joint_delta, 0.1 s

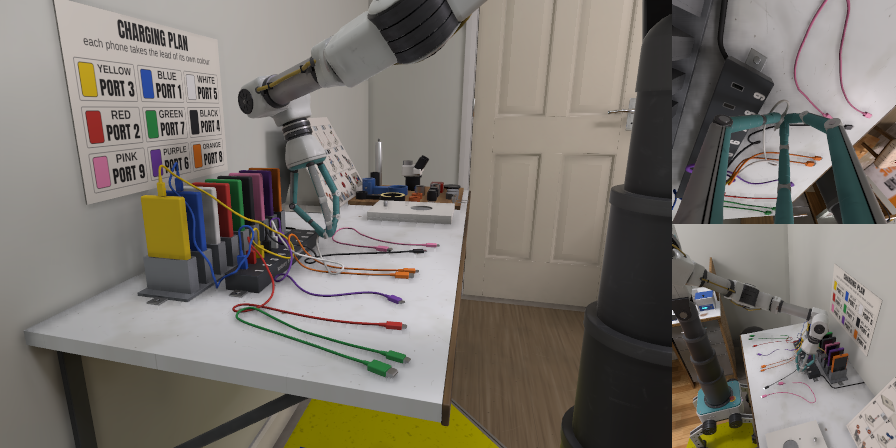R joints 47 -20 59 55 -56 -94 151, 503 -278 41, -31 5 -95, -95 -3 30, 0, tips 0 -11 197, 4 2 199, -3 2 199. Torso joints 520. Base. Camera 214 562 286, 30 -92 -25, -95 -30 -2

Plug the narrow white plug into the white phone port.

R420456418653575511401554t500530487i461478475m540477474 B500500500
